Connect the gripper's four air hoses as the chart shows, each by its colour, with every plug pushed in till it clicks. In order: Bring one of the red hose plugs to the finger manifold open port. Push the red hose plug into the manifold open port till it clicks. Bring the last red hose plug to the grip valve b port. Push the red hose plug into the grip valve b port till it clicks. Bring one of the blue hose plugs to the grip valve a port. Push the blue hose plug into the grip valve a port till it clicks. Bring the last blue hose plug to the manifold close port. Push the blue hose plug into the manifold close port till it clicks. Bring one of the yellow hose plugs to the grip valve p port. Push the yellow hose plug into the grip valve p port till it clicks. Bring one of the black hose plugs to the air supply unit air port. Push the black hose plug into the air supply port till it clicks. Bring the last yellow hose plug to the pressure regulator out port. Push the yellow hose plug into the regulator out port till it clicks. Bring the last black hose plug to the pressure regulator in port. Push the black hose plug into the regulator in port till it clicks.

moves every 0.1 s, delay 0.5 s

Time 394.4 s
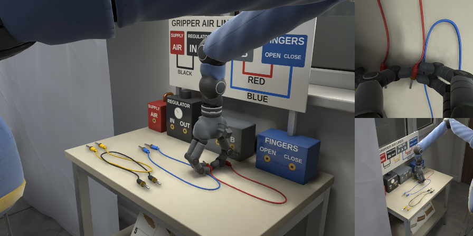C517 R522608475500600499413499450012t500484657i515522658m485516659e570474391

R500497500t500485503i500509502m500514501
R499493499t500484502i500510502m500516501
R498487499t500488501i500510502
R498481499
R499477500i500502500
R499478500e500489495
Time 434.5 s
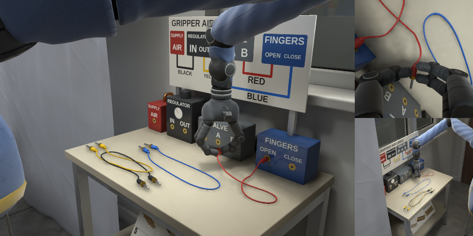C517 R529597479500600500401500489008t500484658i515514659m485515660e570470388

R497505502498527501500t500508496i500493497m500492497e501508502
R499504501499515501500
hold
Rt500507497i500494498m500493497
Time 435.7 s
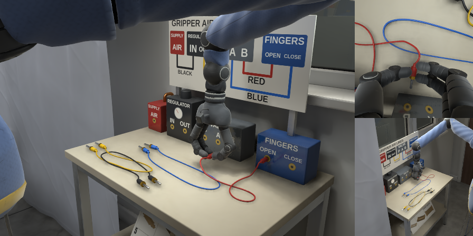C517 R523599477496600496423500564007t500484658i515514660m485514660e570473390

R513499514t500509495i500492496m500491496
R507498507501500499500t500511494m500490495e499499503
R505498505503500498500t500508496i500493497m500492497e500500500
R505498506504500497500e501501498
R506499506504500497500e500500499
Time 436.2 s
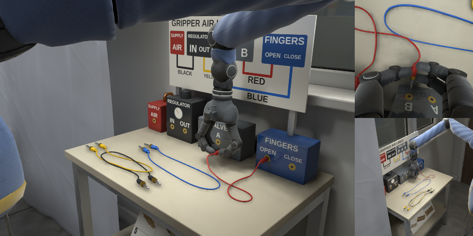C517 R530599484496600495423500564007t500484658i515514660m485514660e569474393

R506498507504500496500m500492496e500502500
R506497506504500496500e501503498
R505497505t500510495i500492496m500491495
Rt500511494i500491496m500490495
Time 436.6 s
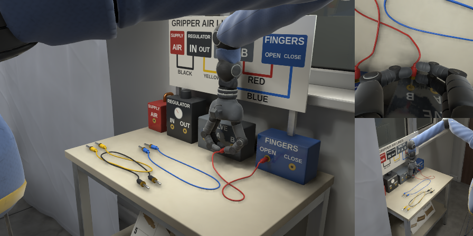C517 R534599488497600497423500564007t500485658i515513660m485514661e569473395

Rt500512493i500490495m500489494
Rt500512493
hold
R500498501t500508495i500494496m500493496
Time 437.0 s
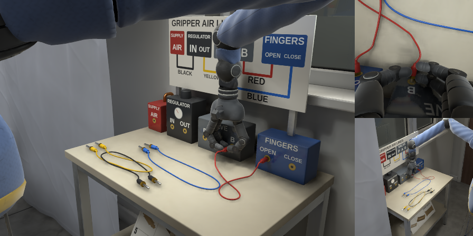C517 R537599490502600502423500564007t500484659i515513660m485514661e569473394

R499498500t500500498i500501499m500500498
R496498497500501500500t500495500i500505500m500505499
R493499495500502500500t500495500i500506500m500506499
R491501493500502500500t500495501i500506501
R491501493500502500500i500505501
R494500495t500499500i500501500
Rm500500501
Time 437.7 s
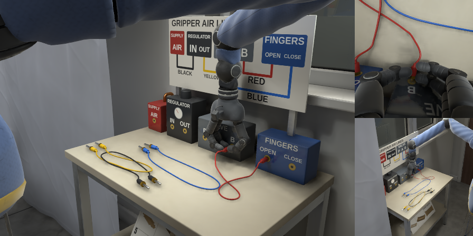C517 R537599490502600502423500564007t500484658i515514660m485514661e569473394

Rt500501500
Ri500499500m500499500
Rt500502500i500498500m500498500
R499498499t500505500i500495500m500495500
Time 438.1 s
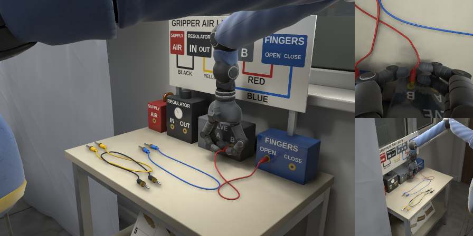C517 R534600488502600502425500566019t500479659i515520660m485520660e570474393

Ri500495500m500495500
Rt500504500i500495500m500495500
Rt500498500i500494500m500495500
Rm500498500
Ri500494499m500500499
Ri500494499
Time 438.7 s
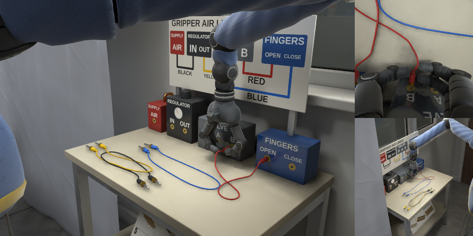C517 R534600487502600502425500566015t500481659i515519660m485518660e570474392

Ri500494499
Ri500494499
Ri500494499
Ri500494499
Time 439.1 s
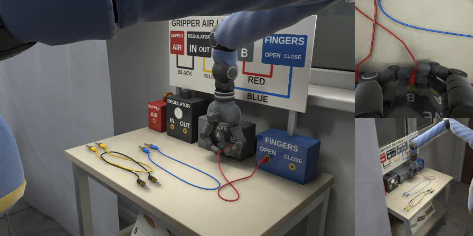C517 R534600487502600502425500566010t500481659i515514661m485513661e570474392

Rt500502500i500498499
Rt500506498i500496497m500497499
Rt500510495i500493495m500494497
Rt500511494i500491494m500492496
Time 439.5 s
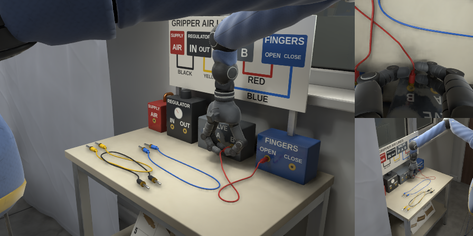C517 R534600487502600502425500566009t500480659i515510661m485514660e570474392

hold
Ri500492496
Rt500509496
hold
R500498501m500492497
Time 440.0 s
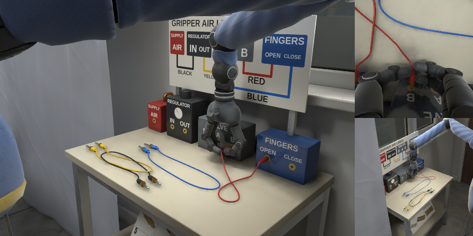C517 R534600487502600502425500566005t500483658i515507660m485513659e570474392

R501498502
R503498505
R506498507
R508498508
R509498509
R507498509
R506498507
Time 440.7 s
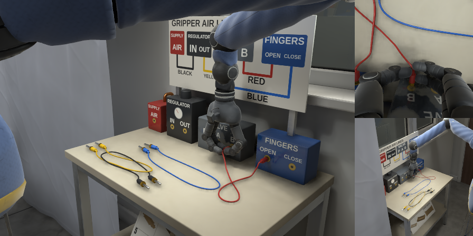C517 R534600487502600502425500566002t500484658i515505660m485513659e570474392

hold
R504498505
R502498503
R500498501e499496501
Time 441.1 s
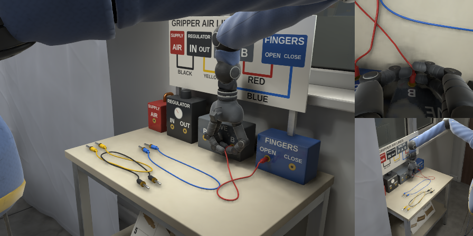C517 R536600490502600502425500566002t500484658i515505660m485513660e569474393

R499498500e499496501
R498498500e500501501
hold
hold
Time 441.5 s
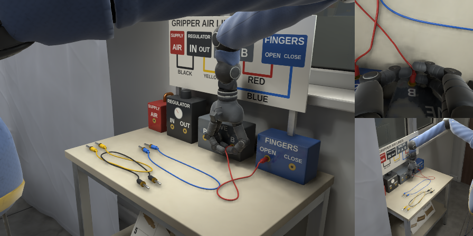C517 R536600490503600503425500566003t500484658i515505660m485513660e569474394

hold
Rt500508496i500494497m500492497
R499498500t500500505i500506506m500503505
Rt500480516i500523513m500519514
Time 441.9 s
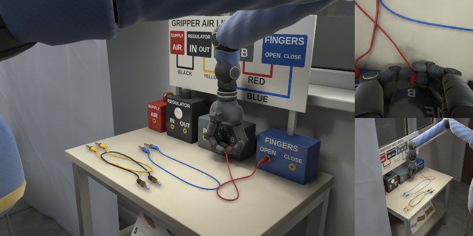C517 R536600490502600503425500566002t500484658i515505660m485513660e569473393

Rt500469517i500539517m500527515
Rt500470512i500537513m500524510
Rt500484505i500522506m500518506
Rt500495501i500508501m500510503
Ri500501500
Rt500500499
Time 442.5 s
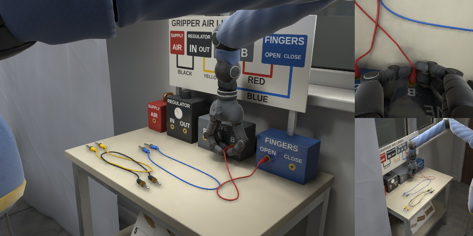C517 R536600490502600503425500566024t500475669i515518669m485523670e569473393

hold
R497497498
R491493494
R483487491
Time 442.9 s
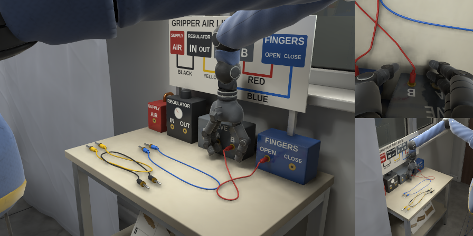C517 R536600490502600502425500566072t500452677i515547678m485545678e569473394

R471479493
R461473497500499500500
R454473503499494500500e491485519
R450476508499486500500e487484527
R448480512499474500500e485485531
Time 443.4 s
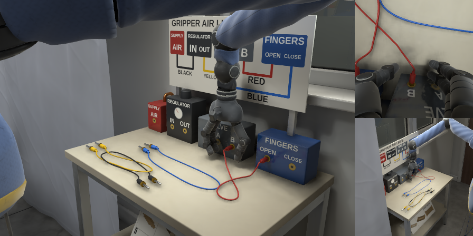C517 R535599489502600502425500566072t500452677i515547678m485546678e569473393

R448485513499464501500e483487533
R450490513498458501500
R453494514499456500500
R453497514499455500500e479494536
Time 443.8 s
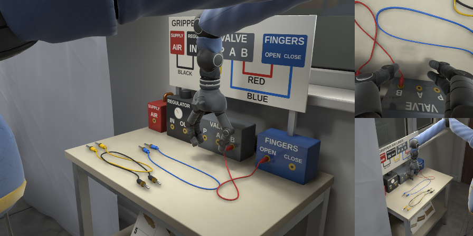C517 R520589487502600503423500563072t500452677i515547678m485546678e568468396

R453501514499456500500e476494538
R451505516499458500500e472495541
R452511516499463500500e471500541
R458516514500474500500
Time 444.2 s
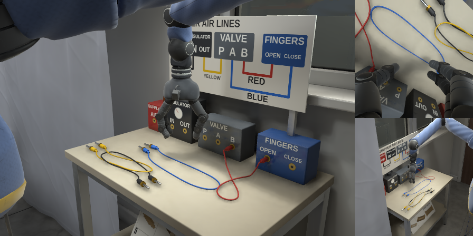C517 R498583492501600502402501519072t500452677i515547678m485546678e560461411

R468519510501484500500
R481519506
R491516502500498501500
R496508500
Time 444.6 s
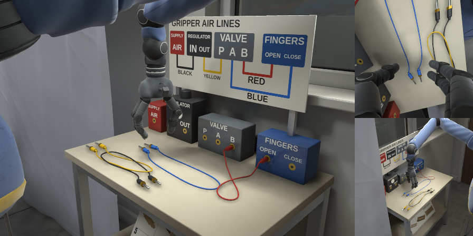C517 R478584499501600500411501455072t500452677i515547678m485546678e548458428

hold
hold
hold
hold
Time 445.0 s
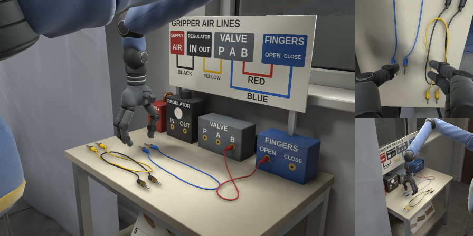C517 R465592504501600500426501433072t500452677i515547678m485546678e539462440

hold
hold
R501504501498500502500
R502510502497499504500
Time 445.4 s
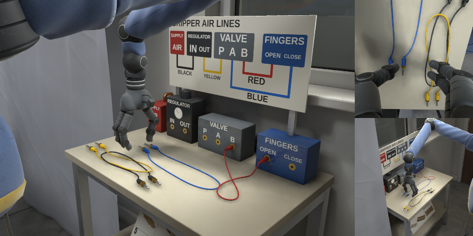C517 R464595504500600500426500432072t500452677i515547678m485546678e539463441

R501514501497499503500
R500515500
R500512500e499508503
R502507503e499504502
R507502507
R511500510
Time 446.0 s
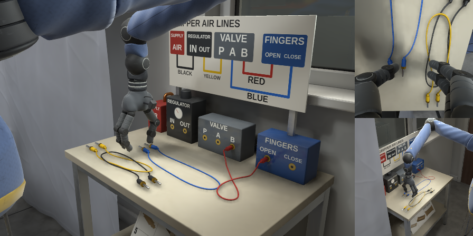C517 R464597504497600497427496432072t500452677i515547678m485546678e540466441

R512499511
R510499510
R505498505
hold
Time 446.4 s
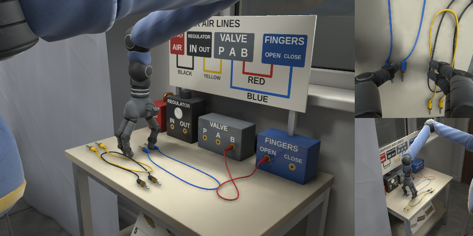C517 R465602505496600496427494432072t500452677i515547678m485546678e540469442

R499498500
hold
hold
hold
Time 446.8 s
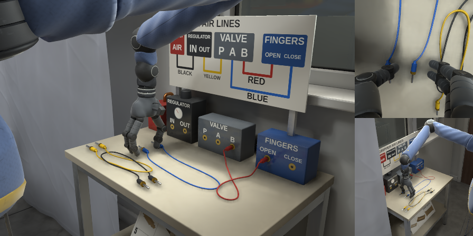C517 R470603509496600496427494432072t500452677i515547678m485546678e540469442

hold
hold
hold
R493500498502500498500t500505492i500495492m500495492
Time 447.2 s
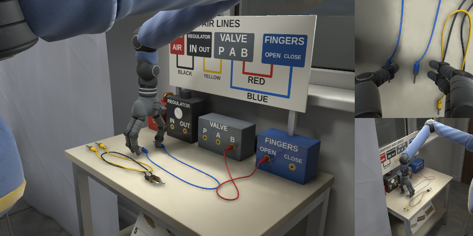C517 R470602510496600496427494432072t500452677i515547678m485546678e540469442

R489500497504500496500
R491501498504500496500t500505493i500496493m500496493
R496502499t500504493i500496493m500496493
R499503499t500504494i500496493m500496493
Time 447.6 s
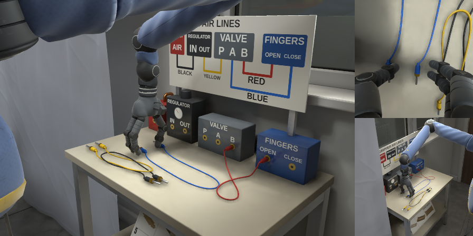C517 R470603510496600496427494432072t500452677i515547678m485546678e540469442

Ri500496492m500496492
R499500500t500501497i500496494m500496494
R499500500t500501497i500496496m500496496
R499502500t500502496i500495498m500496498
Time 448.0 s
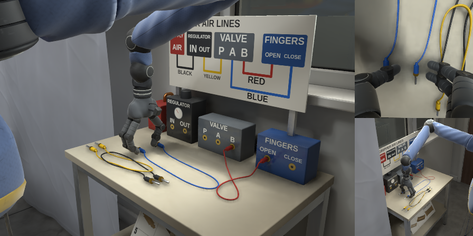C517 R468603509500600500427500432061t500457669i515541671m485541671e539469443

R499504499t500503497m500495500
R499505499t500503498i500495500m500495500
R499506500t500504499i500495500m500495500
R499506500i500495500m500495500
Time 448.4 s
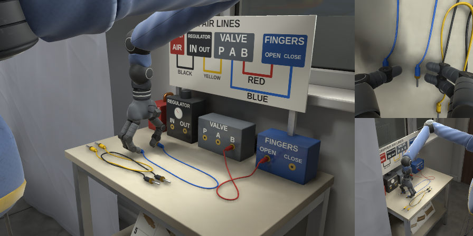C517 R468604509500600500427501432051t500462663i515535662m485535662e539470444

R499506499t500503500i500495500m500495500e500503501
Rt500506500i500495500m500495500
Ri500496501m500495501
Rt500505500i500496500m500495500
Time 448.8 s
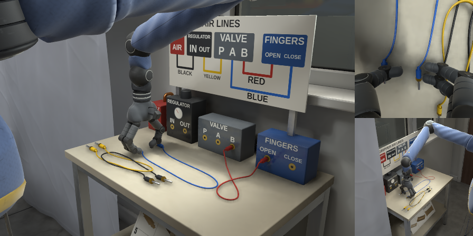C517 R468606509500600500427501432043t500465659i515530660m485530660e539471444

Rt500504500i500496500m500495500
Rt500504500i500496500m500495500
Rt500504500i500496500m500496500
Rt500504501i500496501m500496501
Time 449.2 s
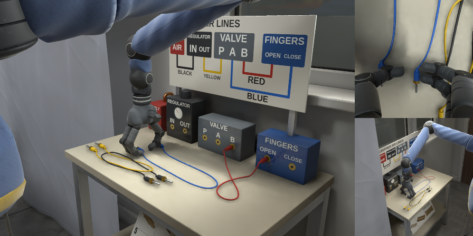C517 R468609509500600500427501432033t500469658i515524660m485524660e538472444

Rt500504501i500496501m500496501
Rt500504501i500496501m500496501
Rt500505500i500495500m500495500
Rt500500499i500495500m500499500
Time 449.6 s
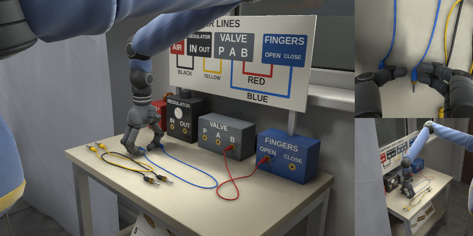C517 R468609509500600500427500432022t500475658i515520659m485518660e538472444

Rt500499500i500495500
Ri500495500
Ri500495500
Ri500495500
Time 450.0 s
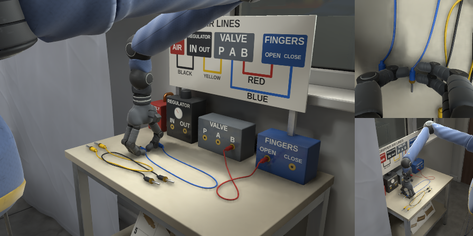C517 R468608509500600501427501432013t500479659i515515660m485514660e538472444

Rt500502500i500508500m500505500
R499500500t500493500i500520499m500516499
R499498499t500484500i500523499m500519499
R499495499t500481500i500524498m500523498
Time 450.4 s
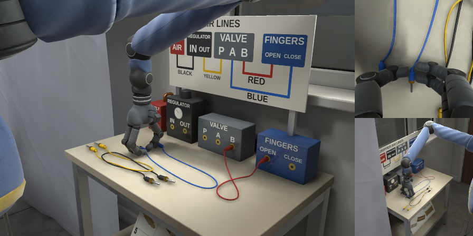C517 R468608509500600501427501432011t500479659i515512660m485513660e538472444

R499493499t500485500i500512500m500510500
R499488499t500498500i500502501m500502501
R499482499t500504500m500497501
R499477500i500496501m500497501
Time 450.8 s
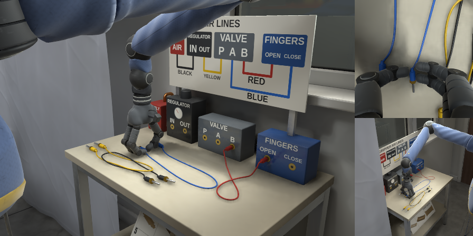C517 R468608510500600500427501432016t500479659i515516660m485518660e538472445

R498477500t500503500
R499484500
R499494499
hold
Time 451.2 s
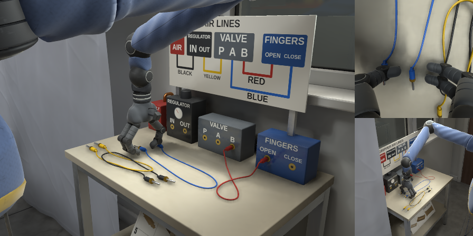C517 R468606509500600500427501432053t500460659i515537659m485536659e538470444

hold
hold
hold
hold
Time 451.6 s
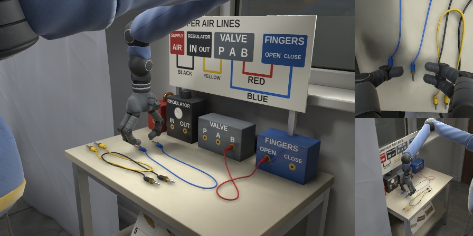C517 R468598509500600501427501432045t500466659i515533660m485533660e539465442

hold
R498500501500498500500t500503500i500499500m500499500
R495505505500491500500t500507500i500495500m500495500
R493511508500486500500e490503511
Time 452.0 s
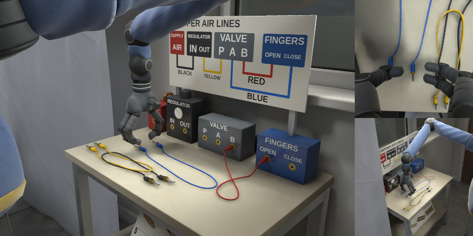C517 R468598509500600500427501432045t500466659i515533660m485533660e539466442

R494515506500490500500i500495500m500495500e492507510
R497516502500496500500t500503500i500495500m500495500
R499514499i500495500m500495500
R500511499t500497500i500495500m500495500
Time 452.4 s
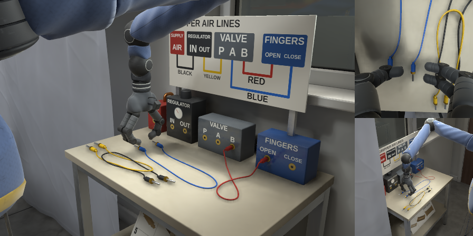C517 R468598510500600500428501431044t500466659i515532660m485533660e539466442

R499508499i500495500m500495500
R499506499i500495500m500495500
R499503500i500495500m500495500
Ri500495500m500495500
